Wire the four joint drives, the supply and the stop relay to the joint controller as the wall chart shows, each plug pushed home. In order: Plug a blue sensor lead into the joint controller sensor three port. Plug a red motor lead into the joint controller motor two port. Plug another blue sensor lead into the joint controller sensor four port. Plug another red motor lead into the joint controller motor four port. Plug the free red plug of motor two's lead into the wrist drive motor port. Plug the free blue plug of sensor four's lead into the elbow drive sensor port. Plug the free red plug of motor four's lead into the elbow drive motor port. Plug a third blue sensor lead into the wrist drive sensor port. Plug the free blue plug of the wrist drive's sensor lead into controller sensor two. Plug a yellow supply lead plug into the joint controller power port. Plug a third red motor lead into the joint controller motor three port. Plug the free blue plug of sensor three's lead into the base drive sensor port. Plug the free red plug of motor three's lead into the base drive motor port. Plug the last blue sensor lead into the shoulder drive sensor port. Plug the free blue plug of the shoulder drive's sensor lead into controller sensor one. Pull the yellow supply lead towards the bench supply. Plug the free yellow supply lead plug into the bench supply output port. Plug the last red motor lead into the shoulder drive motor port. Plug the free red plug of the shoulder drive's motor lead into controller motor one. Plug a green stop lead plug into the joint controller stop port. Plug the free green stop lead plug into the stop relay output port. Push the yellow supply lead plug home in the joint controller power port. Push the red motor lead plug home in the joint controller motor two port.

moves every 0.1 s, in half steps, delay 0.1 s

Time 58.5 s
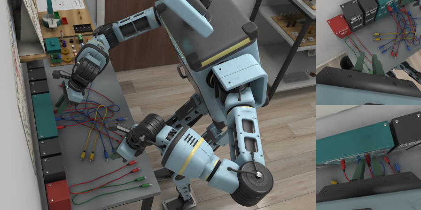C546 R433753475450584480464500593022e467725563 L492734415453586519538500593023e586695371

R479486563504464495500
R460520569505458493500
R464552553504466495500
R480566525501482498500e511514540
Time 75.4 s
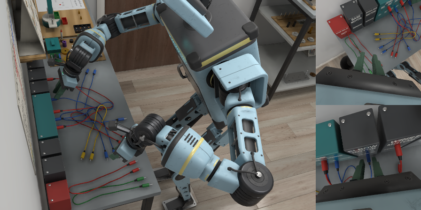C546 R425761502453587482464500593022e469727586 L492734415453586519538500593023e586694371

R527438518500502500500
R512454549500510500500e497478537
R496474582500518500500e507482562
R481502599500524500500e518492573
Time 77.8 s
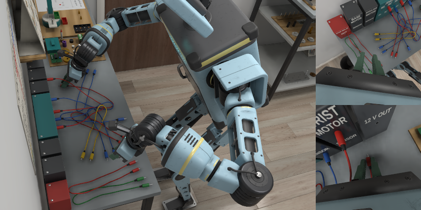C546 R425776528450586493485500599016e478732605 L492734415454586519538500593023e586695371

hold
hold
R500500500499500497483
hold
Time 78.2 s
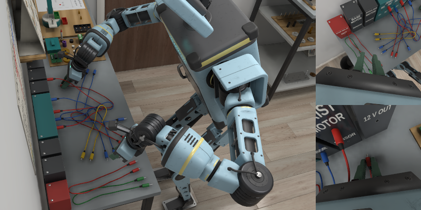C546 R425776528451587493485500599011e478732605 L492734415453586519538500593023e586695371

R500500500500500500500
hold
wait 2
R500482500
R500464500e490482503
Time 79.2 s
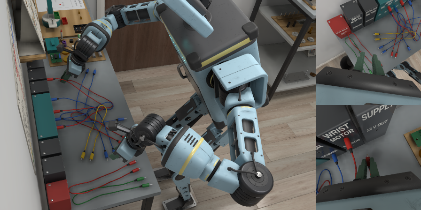C546 R425764528450587492485500599010e475726605 L492733415453586519538500593023e586694371

R513440471500492500500
R521446444500488500500
R529464419502482501500
R534488408502480501500e476502432
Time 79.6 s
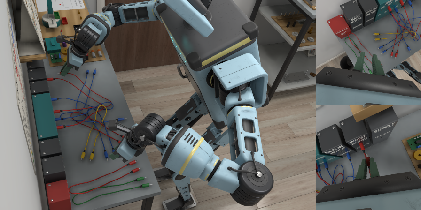C546 R428751520451586489478500598010e470724597 L492734415454586519538500593023e586694371

R518514415500482500500
R497534433500486500500
R483540458499490502500
R481534482
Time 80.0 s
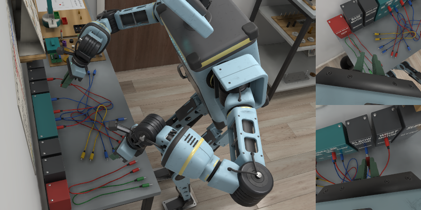C546 R431755503453587484466499594010e469727586 L492734415454586519538500593023e586695371

R489520496
hold
hold
hold
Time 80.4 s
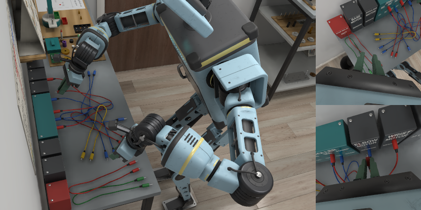C546 R429758501452586483465499594010e469728585 L492733415453586519538500593023e586695371

hold
hold
R489498500501500498500
R482498502
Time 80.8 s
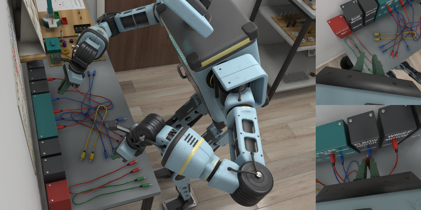C546 R428758502453586483465499594010e469727585 L492734415453586519538500593023e586695371

R480498501
R481500499500498500500
R484500496
R487500495
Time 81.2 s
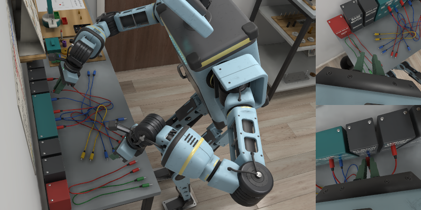C546 R424758501453587483464499593010e468726584 L492734415454586519538500593023e586695371

R487500495
R487498495
R485498495
R483498494499500504500
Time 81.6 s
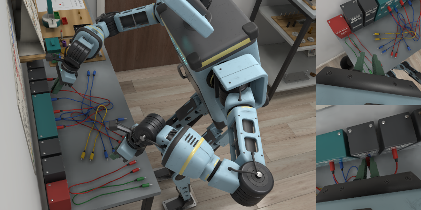C546 R422758501454587483464499593010e468726583 L492733415453586519538500593023e586695371

R479498494
R477498494
hold
R482498496
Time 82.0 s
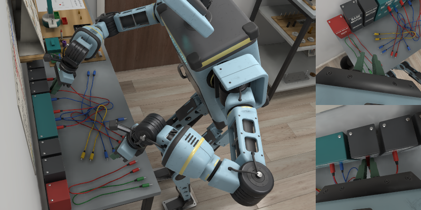C546 R421758500454587483464499593010e468726582 L492733415453586519538500593023e586695371

hold
hold
R494498498
R503500503
R506498502497500501500
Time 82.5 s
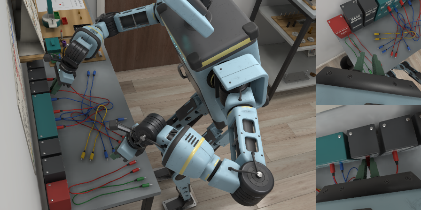C546 R421758500453587483464499593010e468726583 L492734415453586519538500593023e586695371

hold
hold
hold
hold
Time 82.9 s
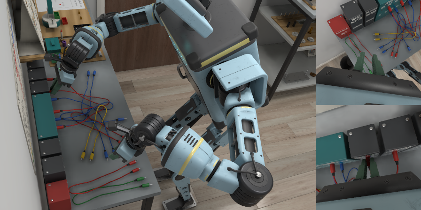C546 R421758500453586482464500593010e468726583 L492734415454586519538500593023e586695371

R504498501501500498513
R502498501
hold
hold
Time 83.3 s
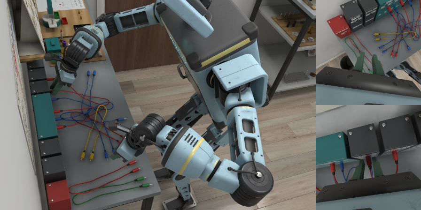C546 R421758500453587482464500593023e468726583 L492733415453586519538500593023e586695371

hold
hold
hold
R508486503e496488505
R520468509500502500500
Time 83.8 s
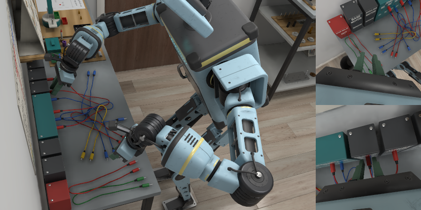C546 R422757500454587482464500593023e468725583 L492734415454586519538500593023e586695371

R533456527499514502500
R543456545500532500500
R547474575500560500500
R547498598500582500500
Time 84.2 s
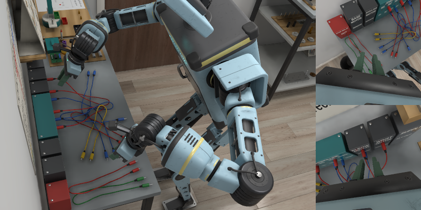C546 R431748511450586494489500599023e468725587 L492734415453586519538500593023e586694371

R544510597500584500500e505500521
R539512586501576498500e483446534
R534512581501572498500e472408541
R537516590500578500500e477404539
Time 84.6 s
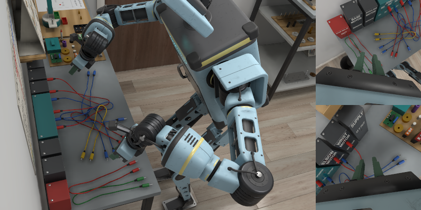C546 R439751530455586523546501589023e466716594 L492733415453586519538500593023e586694371

R543520599500586500500e489420541
R539536591501588498500e499458532
R533552574499588497500e505488521
R522558546501570498500e503498510
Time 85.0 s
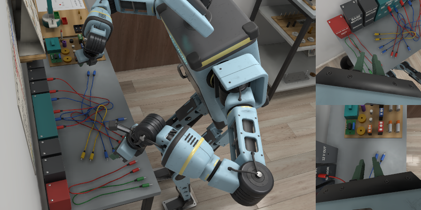C546 R447758549478586545590501543023e465706602 L492734415454586519538500593023e586695371

R508548518501544498500e498498495
R503530503500522500500e496498492
hold
R500500500
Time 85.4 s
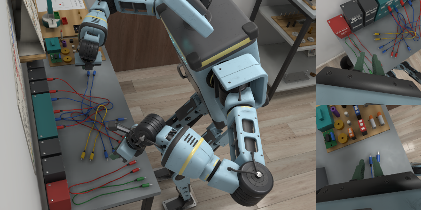C546 R448765552487586549597501523023e465705601 L492734415453586519538500593023e586694371

hold
hold
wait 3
R500506517508494501500
R501514532515490501500
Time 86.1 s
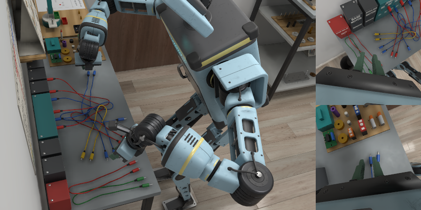C546 R448766553486585551597500525023e465705601 L492734415453586519538500593023e586694371

R501526526512490502500
R500532513
R499534504
R501532498
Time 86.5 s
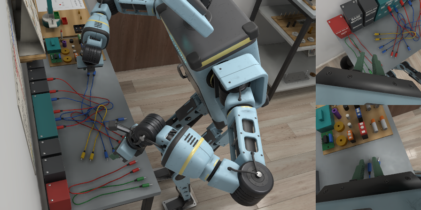C546 R448772557483582555596500529023e466708602 L492734415453586519538500593023e586694371

R502522488
R503508480
R502502477
R502502482
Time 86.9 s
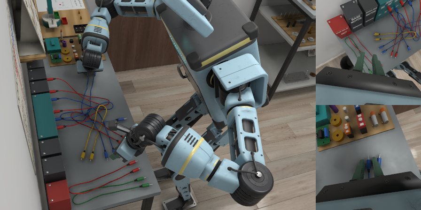C546 R449775553483582555596500529023e465711598 L492734415454586519538500593023e586694371

R502502490
R501500496
hold
hold
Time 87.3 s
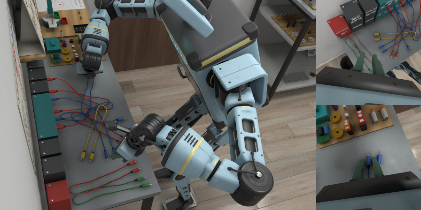C546 R449775552483582555596500529023e465711597 L492734415453586519538500593023e586694371

R500500500500500500477
hold
hold
hold
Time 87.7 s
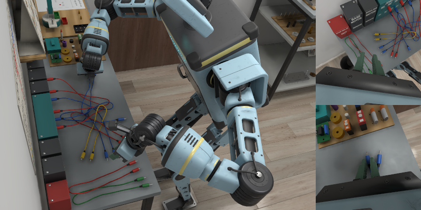C546 R449775552483582555596500529010e465711597 L492734415453586519538500593023e586694371

hold
hold
R500480500500492500500e496484501
R498458499500482500500e495472509
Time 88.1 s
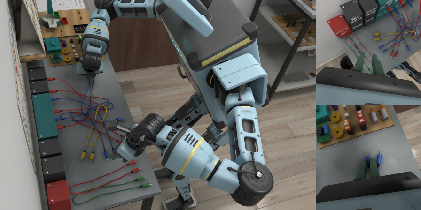C546 R449774552482582554595500532010e465710597 L492734415454586519538500593023e586695371

R495438496499470502500e495456515
R490428492498458506500e494438517
R474430478492440516500e501438528
R458438463487424525500e511448546
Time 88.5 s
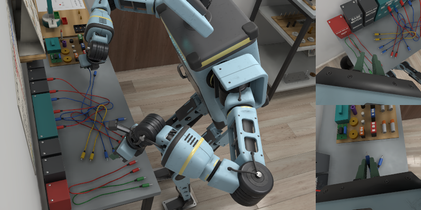C546 R446759550461582542579507561010e464698602 L492734415453586519538500593023e586695371

R450450456480416527500e527462567
R448460451472416524500
R451470452467420520500e562512599
R456478458469426514500e570532596
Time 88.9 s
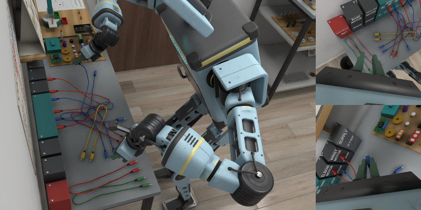C546 R435750539435575493527532591010e473694619 L492734415453586519538500593023e586694371

R456488463469430510500e567534578
R456500463469434504500e551526553
R458512463470440502500e530518528
R467530473478462501500
